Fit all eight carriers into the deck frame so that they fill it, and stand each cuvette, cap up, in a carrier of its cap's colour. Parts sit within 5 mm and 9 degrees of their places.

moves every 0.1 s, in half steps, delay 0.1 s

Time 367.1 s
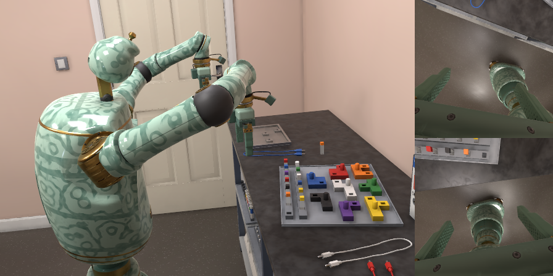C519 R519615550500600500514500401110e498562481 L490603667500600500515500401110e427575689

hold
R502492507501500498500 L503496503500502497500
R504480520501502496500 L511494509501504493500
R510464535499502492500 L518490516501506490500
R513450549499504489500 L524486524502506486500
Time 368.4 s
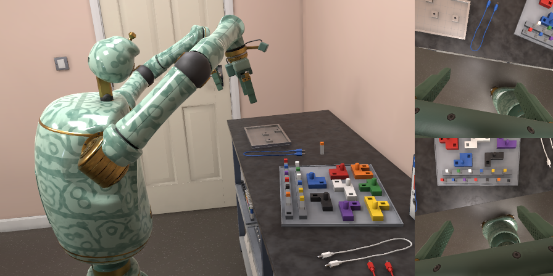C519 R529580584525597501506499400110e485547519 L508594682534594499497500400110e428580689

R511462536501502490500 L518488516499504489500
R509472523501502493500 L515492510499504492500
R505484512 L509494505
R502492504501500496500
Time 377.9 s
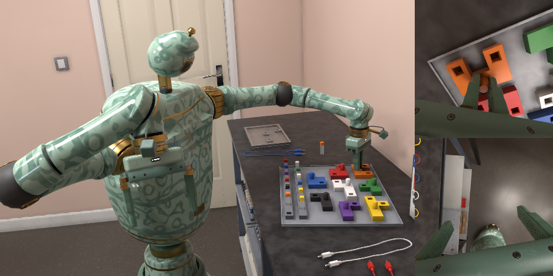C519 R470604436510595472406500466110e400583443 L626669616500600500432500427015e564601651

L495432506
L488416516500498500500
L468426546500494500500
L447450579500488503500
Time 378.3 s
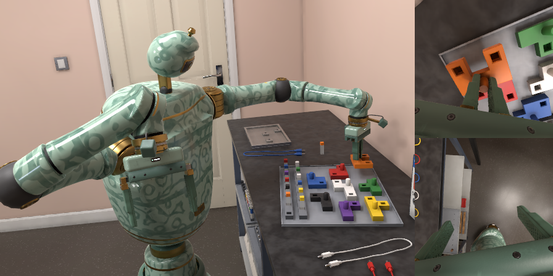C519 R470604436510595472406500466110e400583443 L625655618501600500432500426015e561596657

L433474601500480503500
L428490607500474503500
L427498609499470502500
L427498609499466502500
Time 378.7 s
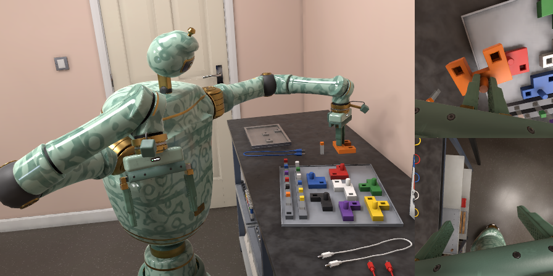C519 R470604436510595472406500466110e400583443 L611651638500600500444500417015e546595676

L427500609502458501500
L426500610502454501500e406506559
L427500609500450503500e406506551
L427500609499444502500e405506542
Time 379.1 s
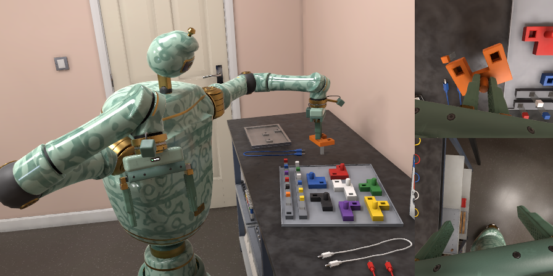C519 R470604436510595472406500466110e400583443 L596651660501600500471500404015e526596688

L428498607499438502500e410502533
L427500606502434501500e408500526
L432500600502432501500e418496519
L436500598502432501500e426492512
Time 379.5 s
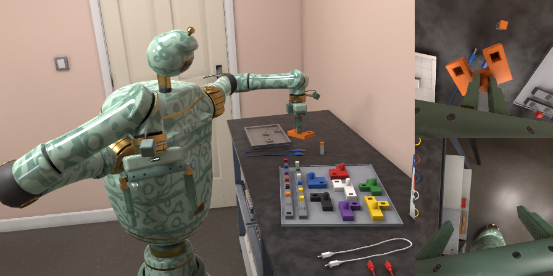C519 R469604436510595472406500466110e400583443 L580651683500600500517500401015e507596694

L440498594499432502500e432490508
L442498588500432500500e441490504
L447502579502434501500e451490502
L453506573502440501500e465490501
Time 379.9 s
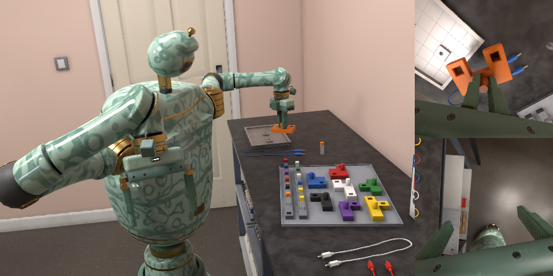C519 R470604436510595472406500466110e400583443 L568651701500600500562500421015e494594695

L462518559500450500500e473498500
L472530542500464500500e482508500
L484536521500480500500
L496534507
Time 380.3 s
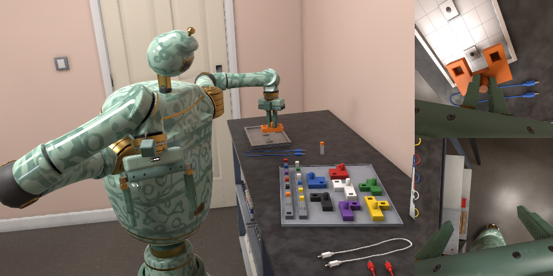C519 R469604436510595472406500466110e400583443 L560656712500600500584500445015e490595695

L500522500
L501510498
hold
hold
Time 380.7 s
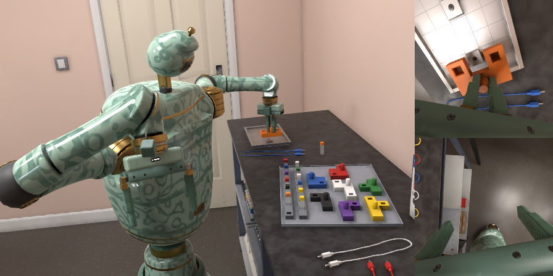C519 R470604436510595472406500466110e400583443 L560660712500600500584500446015e491596695

hold
L493502499500498500500
L486506498
L487518499500498500500
L496528502
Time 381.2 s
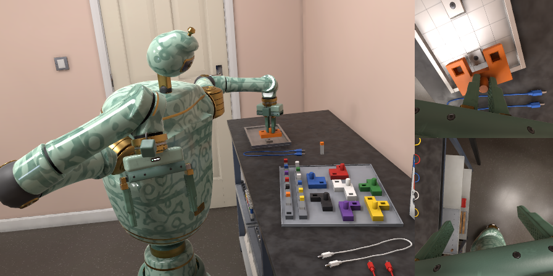C519 R470604436510595472406500466110e400583443 L558661712500600500585500447015e489597695

L502534501e506520500
L500532500e501524498
L500524500e498514499
L499516502
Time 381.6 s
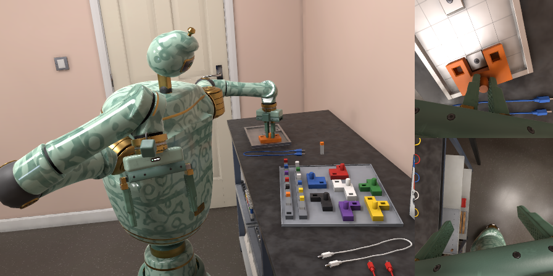C519 R470604436510595472406500466110e400583443 L558668712500600500585500447015e489601695

hold
hold
L498500499
hold
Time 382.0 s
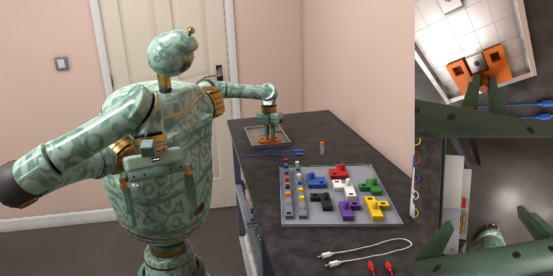C519 R470604436510595472406500466110e400583443 L558669713500600500585500447015e490601695

L500502500500500500516
hold
L500500500
hold
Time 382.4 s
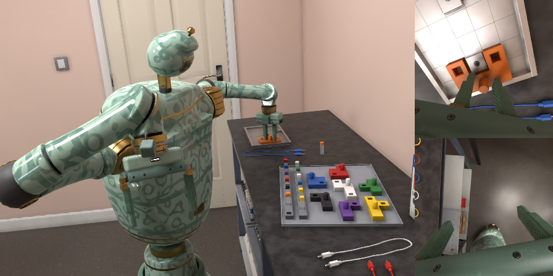C519 R470604436510595472406500466110e400583443 L558670713500600500585500447031e490601695

L498494499
L500472500
L501448496
L511432472e497470500
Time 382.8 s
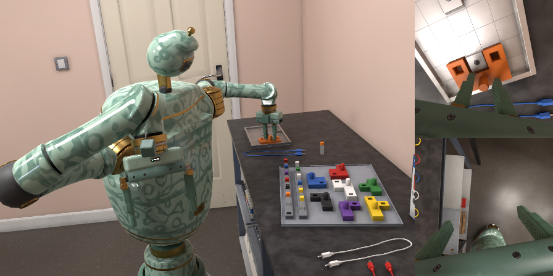C519 R470604436510595472406500466110e400583443 L558666712500600500585500447031e489598695

L520434443500502500509e510468501
L533452410e526470501
L540478387499504502500e540478500
L543494374499506502500e551486499
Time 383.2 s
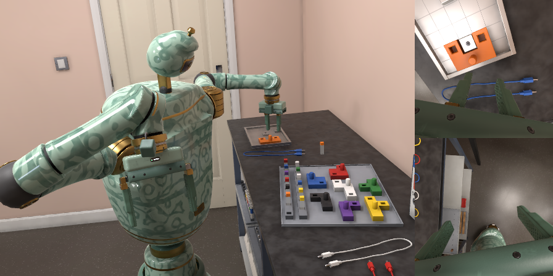C519 R469604436510595472406500466110e400583443 L564654699500600501584500446040e493592695

L542500372499506502500e561490497
L540500371499508502500e569494494
L538500371497508500500e576500489
L534500373498510499500e580502484
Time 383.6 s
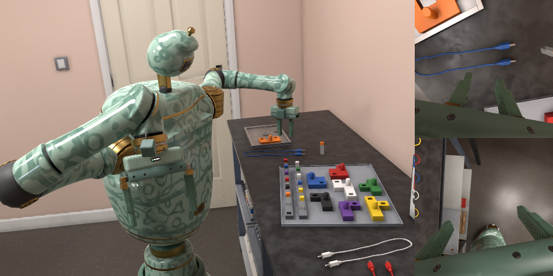C519 R469604436510595472406500466110e400583443 L573654672499600501582501442040e507590694

L532498372498510499500e584506480
L526498372500512500500e592510471
L523500369499512502500
L521500370497514500500
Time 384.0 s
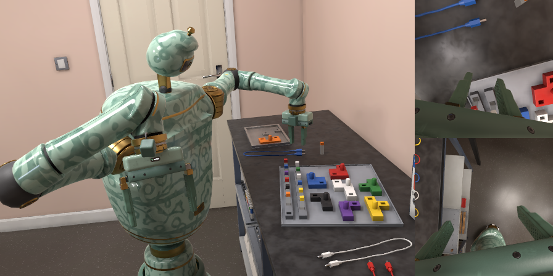C519 R470604436510595472406500466110e400583443 L581654642500600501576501435040e526592688

L518498370498514499500
L512498370500516500500
L508500369500516500500
L505500369498516499500
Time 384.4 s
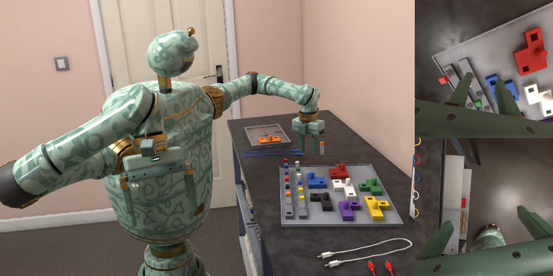C519 R470604436510595472406500466110e400583443 L584654618499600501570501428040e546597675

L503498368498518499500e580514411
L501498371498520499500
L499498372498520499500
L497504378500520500500
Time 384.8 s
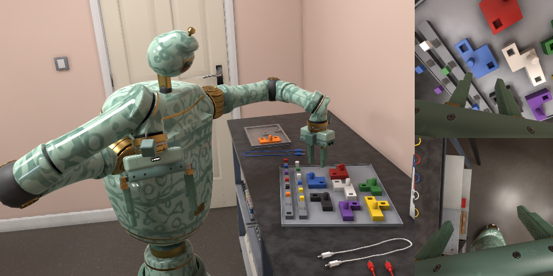C519 R470604436510595472406500466110e400583443 L585654590500600501560500420040e562600655

L496508388500518500500
L495516411498514499500
L497524434497512500500
L499528462497508500500
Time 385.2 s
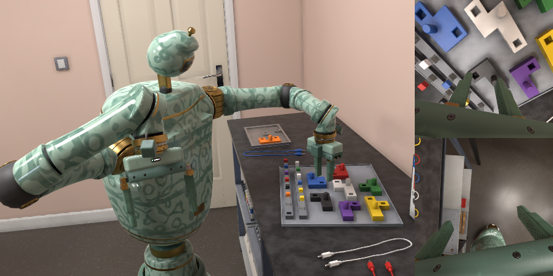C519 R470604436510595472406500466110e400583443 L584657568500600501550501413040e569603637

L500528482498504499500
L501518496
hold
hold
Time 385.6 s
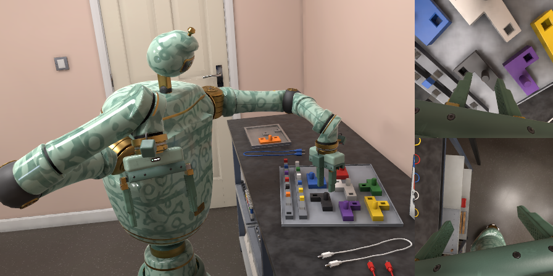C519 R470604436510595472406500466110e400583443 L584661564500600500547500412040e570605635

hold
hold
hold
L500506500500498500500
L501514496
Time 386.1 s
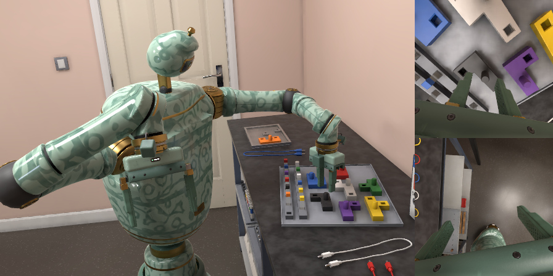C519 R470604436510595472406500466110e400583443 L584662564500600500548500412040e569605635

L501532496
L498546499
L499536502
L500516500498500499460
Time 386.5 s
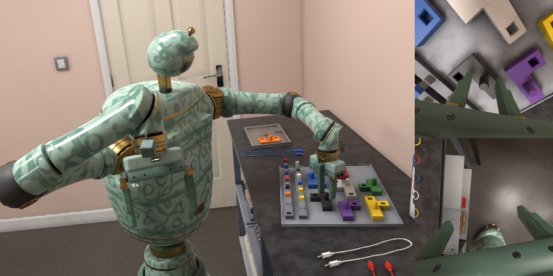C519 R470604436510595472406500466110e400583443 L585669564500600501548501412040e569609634

hold
hold
hold
L499496502
L499478502
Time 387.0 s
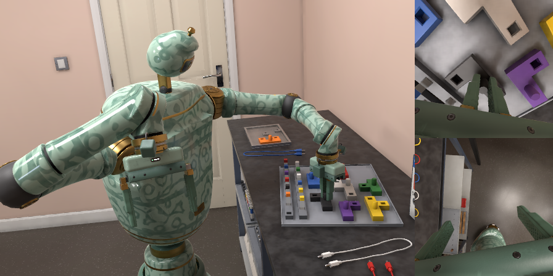C519 R470604436510595472406500466110e400583443 L585670564500600500548500412015e569609634

L499456502
L501430508
L500416524
L499428562502498501500
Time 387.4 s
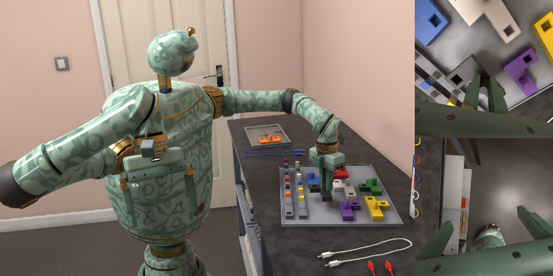C519 R470604436510595472406500466110e400583443 L585657566501600499548499412015e569603637

L499452602
L499478626
L498492633502498501500
L497500635502498501500
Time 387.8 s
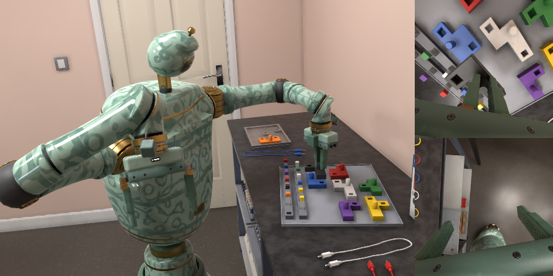C519 R470604436510595472406500466110e400583443 L584651589500600500549499413015e561598658

L497500635502498501500
L497500635502496501500
L496500636
L496500636500496500500
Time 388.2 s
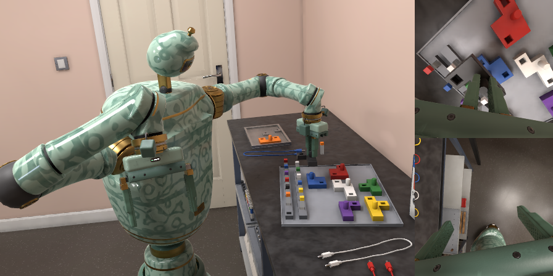C519 R470604436510595472406500466110e400583443 L583651617500600500551500414015e544596677

L496500636
L495500634501496498500
L492500634503494500500e412486543
L492498634e421494533
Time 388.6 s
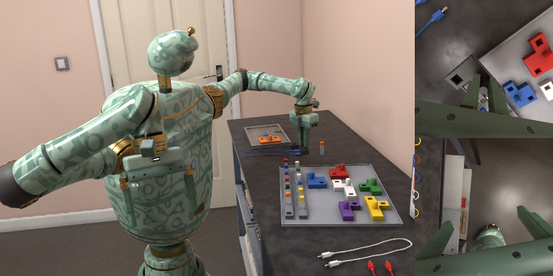C519 R470604436510595472406500466110e400583443 L582651646500600500554500416015e524592689

L492498631502496501500e427498526
L492500634500494500500e432498520
L491500632501494498500e446500514
L491500632503494500500e454502510
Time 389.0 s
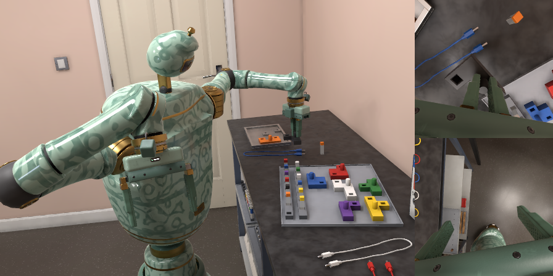C519 R470604436510595472406500466110e400583443 L579651673500600499557499418015e510591693

L490498634503494500500e465506507
L488498636503492500500e475508505
L488500633501492498500e485510503
L489502628501492498500e494512500
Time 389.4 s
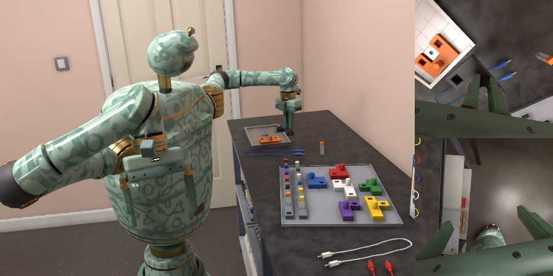C519 R470604436510595472406500466110e400583443 L576651701500600499561500421015e504593695

L490508618503494500500e507514498
L494528590503494500500
L497546558
L499548528
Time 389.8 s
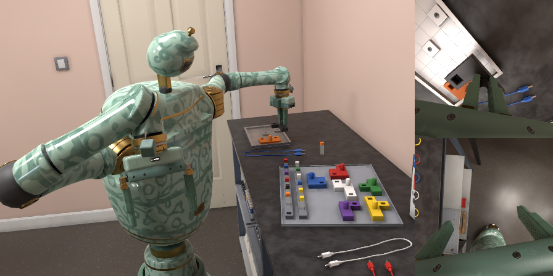C519 R470604436510595472406500466110e400583443 L574657720500600499564500423015e507596694

L501540508
L501524498503500500500
L501510498
hold
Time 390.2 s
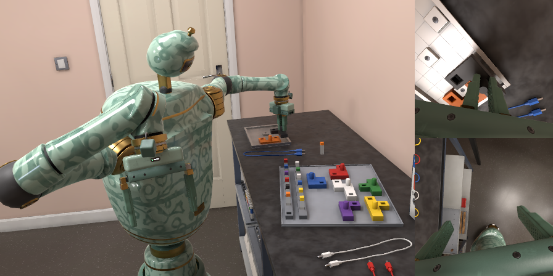C519 R470604436510595472406500466110e400583443 L574663721500600501564501423015e507598694

hold
hold
L504504501
L509510502
L509514502
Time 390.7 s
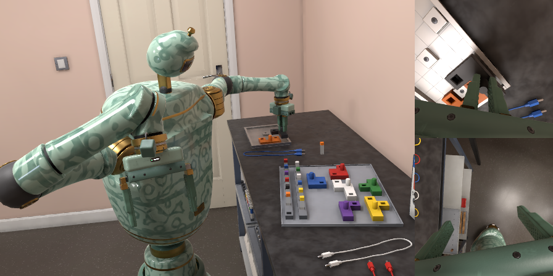C519 R470604436510595472406500466110e400583443 L575664722500600501564501423015e509598694

L502516501
L496512499
L494508498
L496508499e494512500
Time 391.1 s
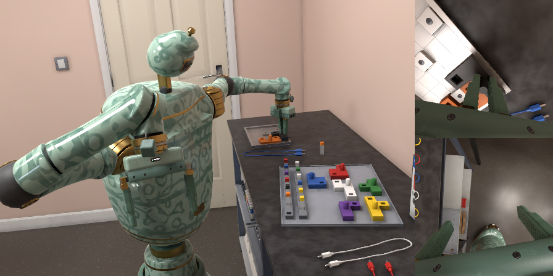C519 R470604436510595472406500466110e400583443 L575667722500600501564501423015e509599694

L498512499e496512499
L498514499
L500514497
L500508497
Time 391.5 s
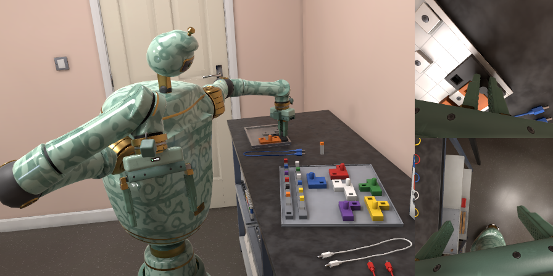C519 R470604436510595472406500466110e400583443 L574669721500600501564501423015e509600694

hold
hold
L500504500501500498516
hold
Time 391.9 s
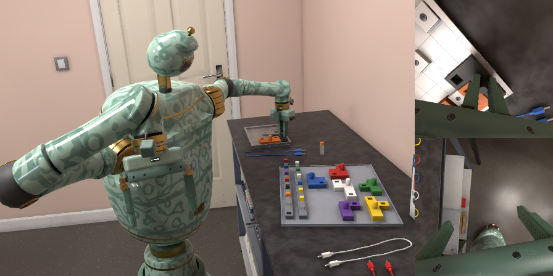C519 R469604436510595472406500466110e400583443 L574670721500600501564501423029e509600694

hold
hold
L500494500
L500472500
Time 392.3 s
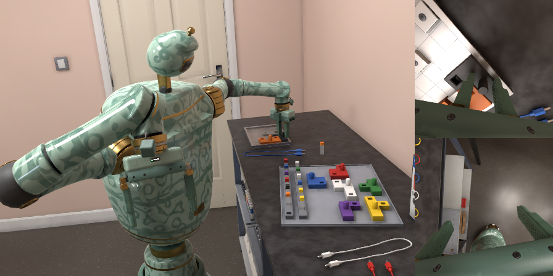C519 R470604436510595472406500466110e400583443 L574670721500600501564501423031e509600694

L501448496
L508432472
L519432445499502502509
L533452413e513484498
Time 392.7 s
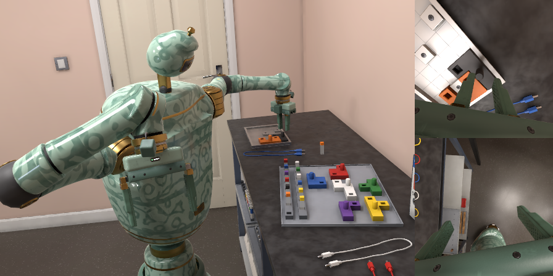C519 R469604436510595472406500466110e400583443 L576657716500600501563501423036e507596694

L544478388499504502500e524490494
L545494378499506502500e533494492
L545498375499506502500e547496488
L547498376498508499500
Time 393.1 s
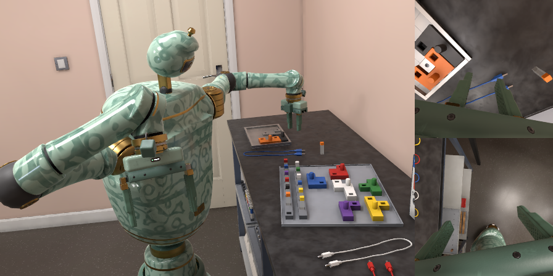C519 R470604436510595472406500466110e400583443 L586654692500600501561501421040e514594693

L547500376498508499500
L547500376499510502500
L547500376499510502500
L545500378497512500500
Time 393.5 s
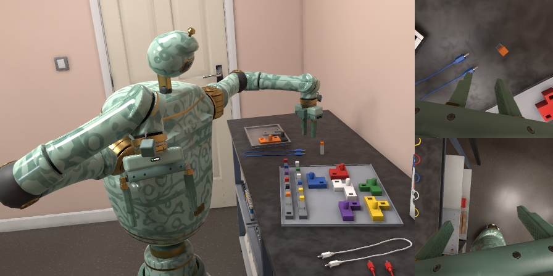C519 R470604436510595472406500466110e400583443 L596654666500600501555501417040e528594687

L545498378498512499500
L544498379500514500500
L547500379500514500500
L548500377498516499500e577508432
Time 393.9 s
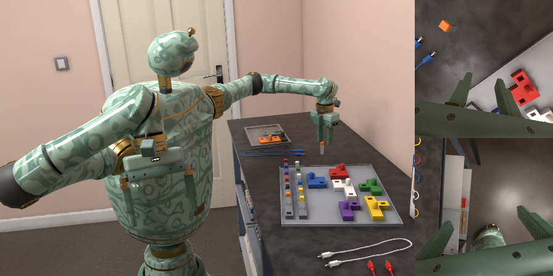C519 R470604436510595472406500466110e400583443 L607654641500600501547501412040e545596677

L547500376498516499500e573504425
L547496379498518499500e569500417
L547498379498518499500
L547498379498520499500
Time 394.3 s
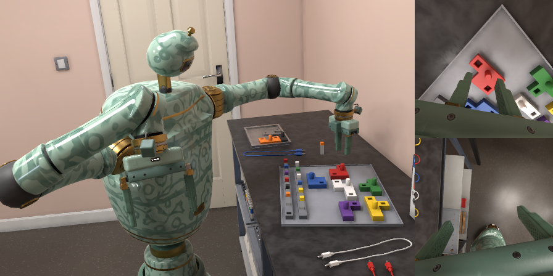C519 R470604436510595472406500466110e400582443 L617654615500600500536500407040e560597659

L545500381500520497500
L543502389500520497500
L540506399498518499500
L533518420498514499500
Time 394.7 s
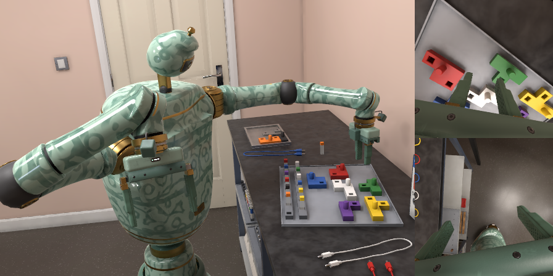C519 R470604436510595472406500466110e400583443 L626655592499600500523500403040e570599636

L526526440500512497500
L516528466
L507526485
L503518497
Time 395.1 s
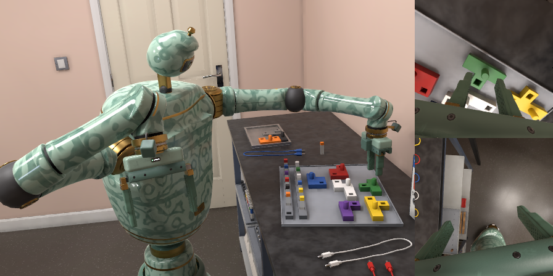C519 R470604436510595472406500466110e400583443 L630661583500600500517500402040e571602625

L502506501500502500500
hold
hold
hold
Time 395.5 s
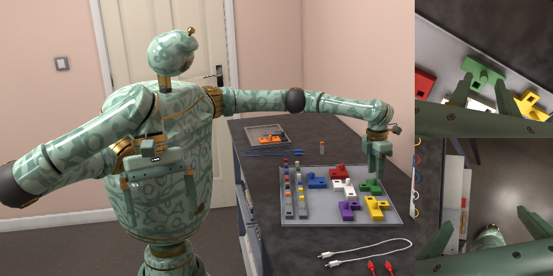C519 R470604436510595472406500466110e400583443 L630662583500600500517500401040e571602625

hold
hold
L499498502
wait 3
L500508500498498499500
L500520500
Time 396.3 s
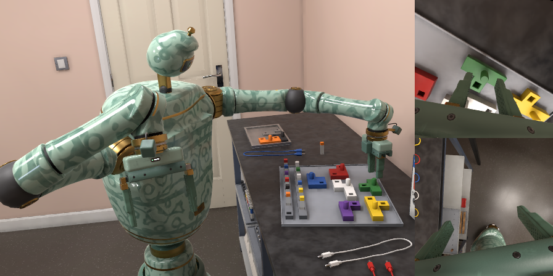C519 R470604436510595472406500466110e400583443 L630662583500600500517500401040e571602625

L500536500
L500544500
L500532500
L500514500500500500460
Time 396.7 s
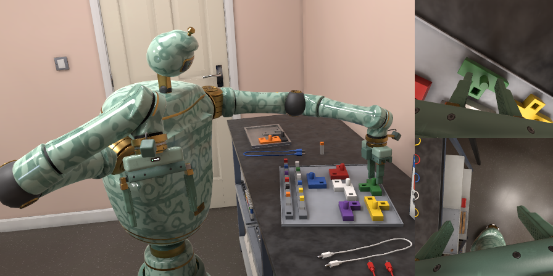C519 R470604436510595472406500466110e400583443 L630669583500600500517500402040e571606624

L500502500
hold
hold
hold
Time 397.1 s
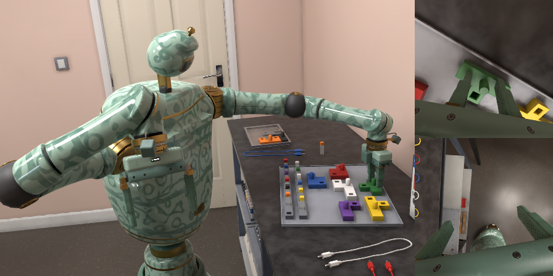C519 R470604436510595472406500466110e400583443 L630670583500600500517500402040e571606624

hold
hold
hold
L499496502
L499480502
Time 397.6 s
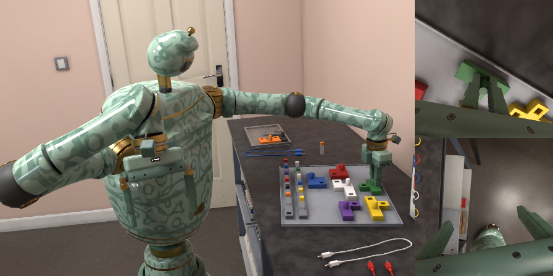C519 R470604436510595472406500466110e400583443 L630670583500600500517500402015e571606624

L499456502
L496430507
L490416521500498500500
L474426554500494500500e491458574
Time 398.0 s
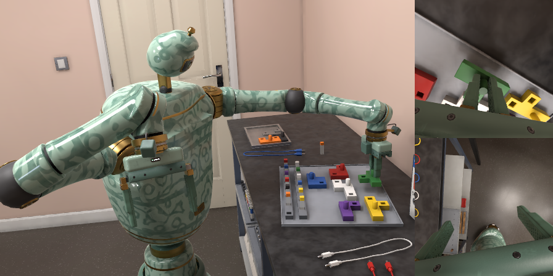C519 R470604436510595472406500466110e400583443 L629658585501600500518500402015e571601628

L457450590502492501500
L446476614500488503500
L443490620499484504500
L442498622500482503500
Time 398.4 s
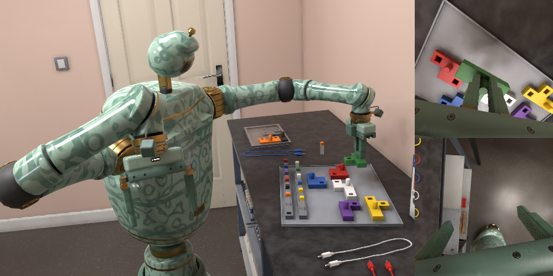C519 R470604436510595472406500466110e400583443 L619651605501600500526499403015e564596652

L442500625500480503500
L444500623500478503500
L442500622500474503500
L442500622502470501500
